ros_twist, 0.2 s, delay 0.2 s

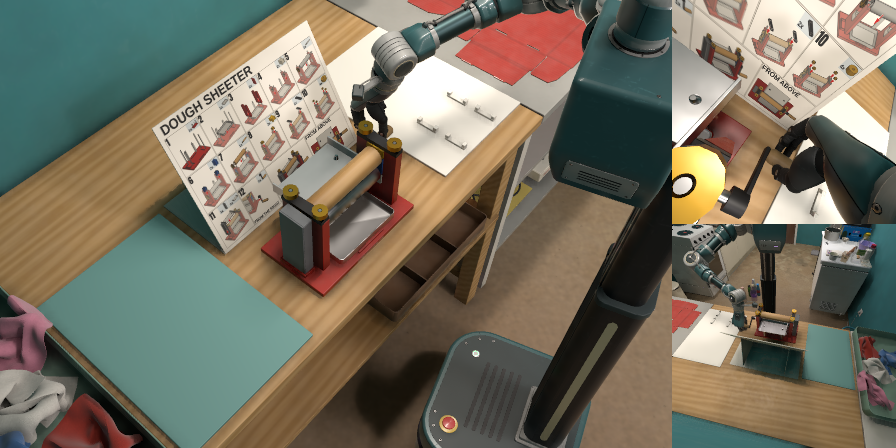R 476 -159 75, -39 12 -92, 88 -25 -40, 17, tips 16 30 124, 24 62 125, 6 62 125, -10 43 55, -22 42 51. Base. Camera 90 884 1220, 25 -55 -80, -91 -42 0

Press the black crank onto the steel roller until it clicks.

twist: {linear: {x: -0.001, y: 0.008, z: 0.006}, angular: {x: 0.00, y: 0.00, z: 0.00}}
gripper: {position: 0.002}
thumb: {thumb_x: 0.000, thumb_y: 0.000, thumb_z: 0.000}
index: {index_x: 0.000, index_y: 0.000, index_z: 0.000}
middle: {middle_x: 0.000, middle_y: 0.000, middle_z: 0.000}
ring: {ring_x: 0.000, ring_y: 0.000, ring_z: 0.000}
little: {little_x: 0.000, little_y: 0.000, little_z: 0.000}
cmd_vel: {linear: {x: 0.000, y: 0.000}, angular: {z: 0.00}}
